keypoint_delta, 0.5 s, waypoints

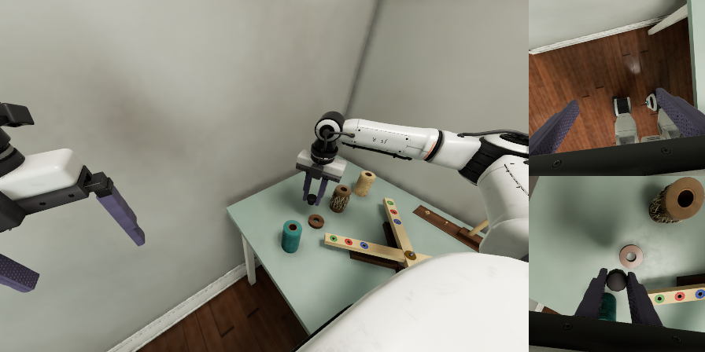R 161 439 416, 0 100 0, 85 0 -52, 32. L -277 271 134, 0 100 0, 87 0 50, 128. Base. Head -30 39. Camera 568, 0 63 78, 100 0 0

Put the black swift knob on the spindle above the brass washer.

R605515482506501489495501512 L500500500500500500500500500 B499500500
